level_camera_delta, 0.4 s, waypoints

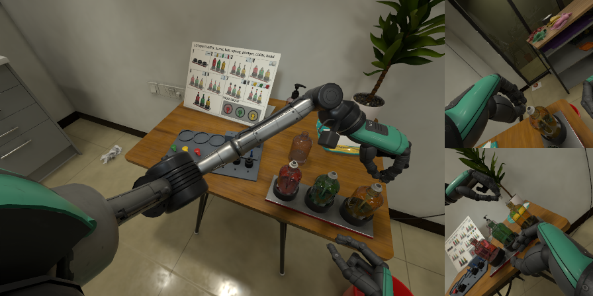R 236 486 159, -51 14 85, 86 0 51, 15, tips 15 32 124, 23 61 125, 6 62 125, -10 40 66, -22 39 60. L 330 365 264, 31 94 -15, -85 35 40, 0, tips 15 -39 124, 24 -54 126, 6 -51 125, -10 -41 61, -22 -40 55. Base. Head 27 39. Camera 1303, -4 71 71, 100 5 0

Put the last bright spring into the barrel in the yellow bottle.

R500500500500500500501t500500500i500500500m500500499r500501500l500500500 L502505498500500499500t500494498i499504499m500503498r500500500l500500500 B500500500
